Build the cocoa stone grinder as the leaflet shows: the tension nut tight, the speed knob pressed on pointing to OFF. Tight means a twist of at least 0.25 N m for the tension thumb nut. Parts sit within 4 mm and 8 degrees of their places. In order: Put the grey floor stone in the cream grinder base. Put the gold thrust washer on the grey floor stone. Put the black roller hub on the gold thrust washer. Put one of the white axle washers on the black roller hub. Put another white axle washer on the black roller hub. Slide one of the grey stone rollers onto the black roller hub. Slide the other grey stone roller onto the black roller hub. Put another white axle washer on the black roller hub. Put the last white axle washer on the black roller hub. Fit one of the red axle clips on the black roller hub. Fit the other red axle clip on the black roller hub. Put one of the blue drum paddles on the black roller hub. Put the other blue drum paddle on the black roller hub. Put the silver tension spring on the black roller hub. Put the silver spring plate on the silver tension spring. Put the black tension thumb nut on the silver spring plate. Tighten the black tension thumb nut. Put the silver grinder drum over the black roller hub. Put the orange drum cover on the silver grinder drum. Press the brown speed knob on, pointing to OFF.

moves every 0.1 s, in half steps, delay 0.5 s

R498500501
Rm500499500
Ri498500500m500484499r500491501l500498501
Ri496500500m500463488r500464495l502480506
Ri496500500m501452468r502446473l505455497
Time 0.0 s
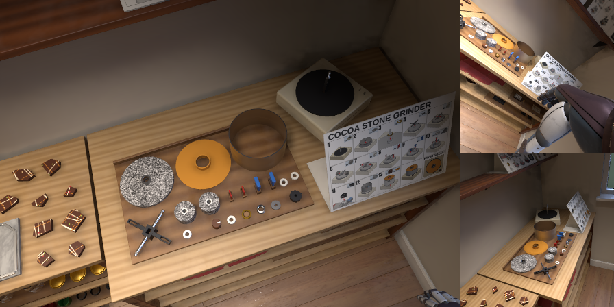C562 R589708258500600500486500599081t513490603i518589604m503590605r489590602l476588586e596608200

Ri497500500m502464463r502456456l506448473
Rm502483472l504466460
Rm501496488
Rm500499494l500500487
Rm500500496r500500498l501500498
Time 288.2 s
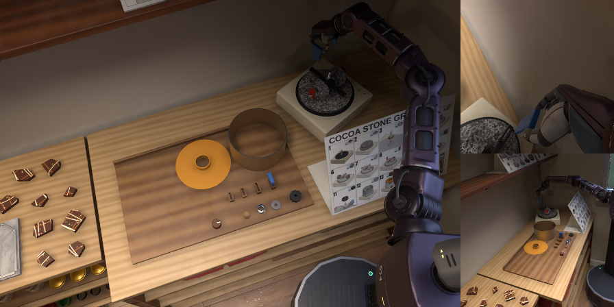C562 R558723466500600500437500577020t513517604i513562605m506538552r492535547l482535543e605684389

hold
hold
R494528492
R493554488
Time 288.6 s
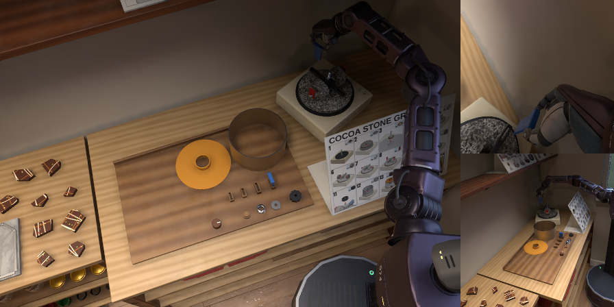C562 R557722465500600500437500577020t513517604i513562605m506538552r492535547l482535543e607683390

R495546490
hold
R498500496
hold
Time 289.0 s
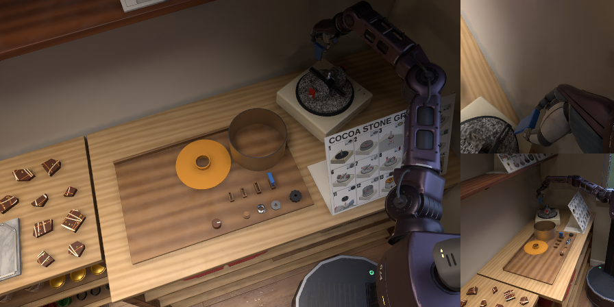C562 R558723466500600500437500577020t513517604i513562605m506538552r492535547l482535543e607684391

hold
hold
R500518498
R502534496500498500500
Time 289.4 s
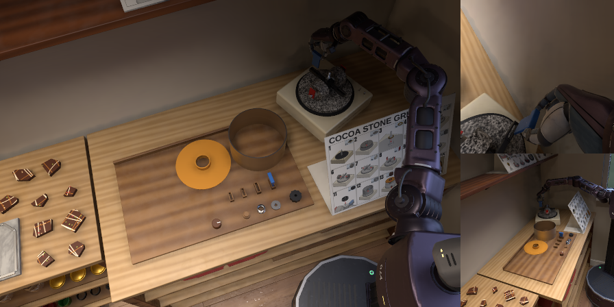C562 R557731464500600500437500578020t513517604i513562605m506538552r492535547l482535543e608685391

R502530496
hold
hold
hold
R498498498
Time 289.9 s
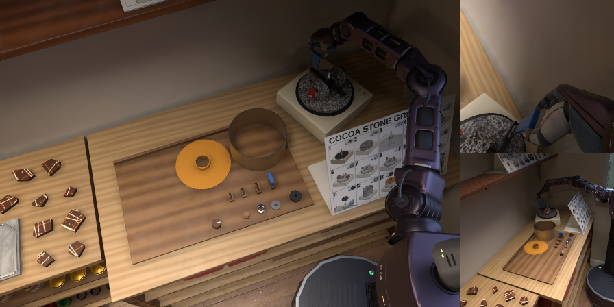C562 R557732464500600500437500578020t513517604i513562605m506538552r492535547l482535543e608685391

R498500498
R498508498
R498516498502502502500
R498512498
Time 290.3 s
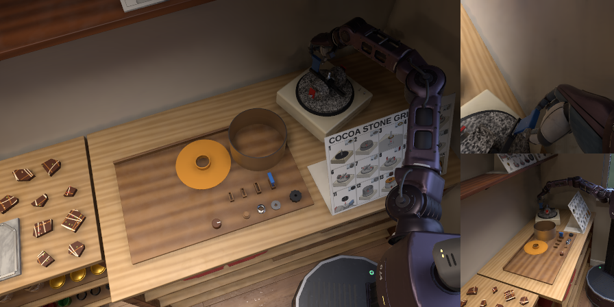C562 R558736464500600500436500577020t513517604i513562605m506538552r492535547l482535543e609687391

hold
hold
hold
hold
hold
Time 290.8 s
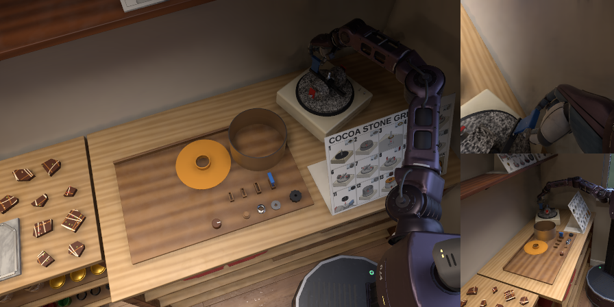C562 R557737464500600500436500577020t513517604i513562605m506538552r492535547l482535543e609687391

R496498496
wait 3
R500506498
R500514496
R498522496
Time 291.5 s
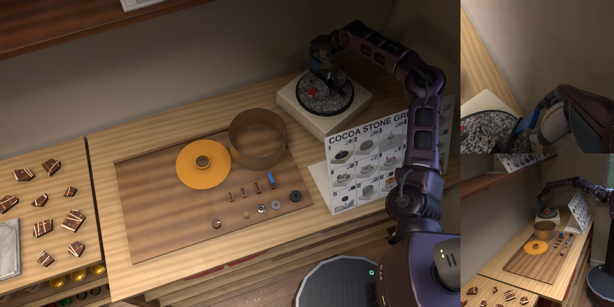C562 R557738464499600501437499577020t513517604i513562605m506538552r492535547l482535543e609687391

R498524496
R498526496
R498524496
R498524496
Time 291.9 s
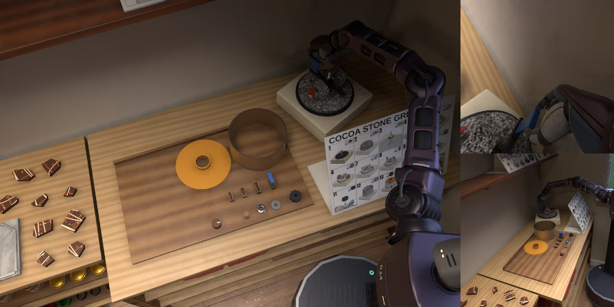C562 R557738464499600501437499578020t513517604i513562605m506538552r492535547l482535543e609687391

R498522496
R498516498
R498508498
R498504498
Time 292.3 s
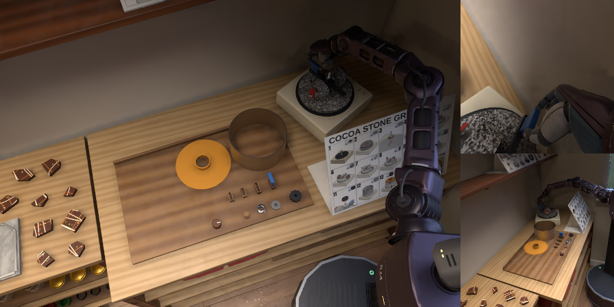C562 R557742464499600501437499578020t513517604i513562605m506538552r492535547l482535543e609688391

hold
hold
Rt501514497i502486497r500501500
Rt500505499i500495499
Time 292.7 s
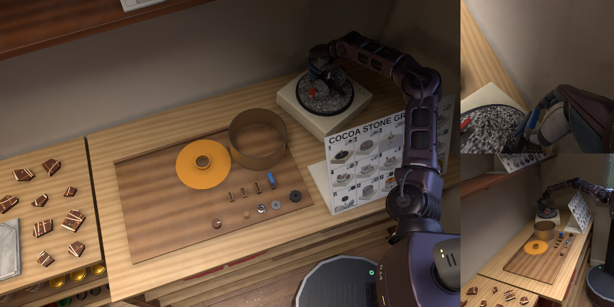C562 R557748464499600501437499577020t512517604i513562605m506538552r492535547l482535543e609690391

Rt500499500i500501500r500499500
Rt500497500i500503500r500499500
Rt500495500i500505500
Rt500493500i500507500m500499504r500500503l500500502
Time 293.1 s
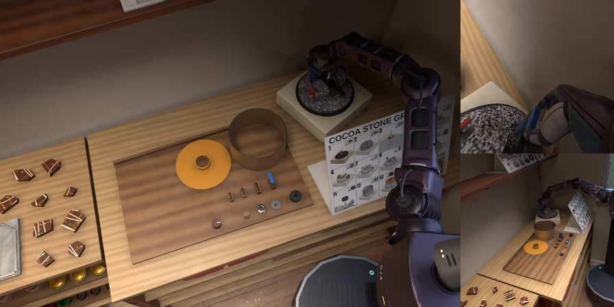C562 R557748464499600501437499577020t512517604i513562605m506538552r492535547l482535543e608690391

Rt501495500i500504500m500498506r500499503l500499503
Rm500499507r500499506l500498505
R500496498m500500505l500499503
R500488498m500500504l500500503
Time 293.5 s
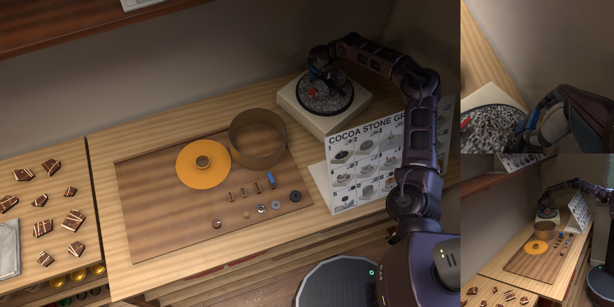C562 R557748464499600501437499577024t512515604i512565605m506538552r492535547l482535543e608690391

R498476498r499500502l500500503
R498464498
R500460496r500500502l500500501
R500472498r500500501l501500500
